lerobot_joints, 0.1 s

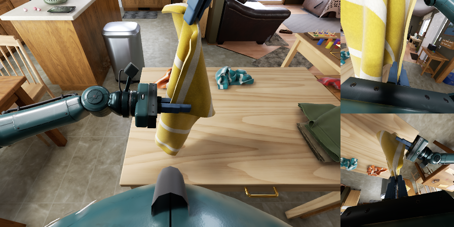R joints 119 31 -80 101 -74 88 -145, 436 -41 1320, 32 27 -91, -65 76 0, 6. L joints 58 45 -74 116 130 -22 -64, 397 -38 1125, 6 -99 -13, -100 -6 0, 3. Torso joints 493. Base. Head 0 48. Camera 108 0 1419, 67 0 -74, 0 -100 0
{"right_j1.pos": 119.5, "right_j2.pos": 30.5, "right_j3.pos": -80.4, "right_j4.pos": 100.5, "right_j5.pos": -73.7, "right_j6.pos": 87.7, "right_j7.pos": -145.1, "right_grip.pos": 5, "left_j1.pos": 57.6, "left_j2.pos": 45.2, "left_j3.pos": -74.0, "left_j4.pos": 115.5, "left_j5.pos": 129.5, "left_j6.pos": -22.3, "left_j7.pos": -64.1, "left_grip.pos": 3, "t1.pos": 492.8, "forward.pos": 0.0, "left.pos": 0.0, "turn_left.pos": 0.0, "pan.pos": 0.0, "tilt.pos": 48.0}

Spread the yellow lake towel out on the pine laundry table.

{"right_j1.pos": 119.5, "right_j2.pos": 30.5, "right_j3.pos": -80.4, "right_j4.pos": 100.5, "right_j5.pos": -73.7, "right_j6.pos": 87.7, "right_j7.pos": -145.1, "right_grip.pos": 6, "left_j1.pos": 57.6, "left_j2.pos": 45.2, "left_j3.pos": -74.1, "left_j4.pos": 115.6, "left_j5.pos": 129.5, "left_j6.pos": -22.3, "left_j7.pos": -64.1, "left_grip.pos": 0, "t1.pos": 492.8, "forward.pos": 0.1, "left.pos": -0.1, "turn_left.pos": 0.0, "pan.pos": 0.1, "tilt.pos": 47.9}
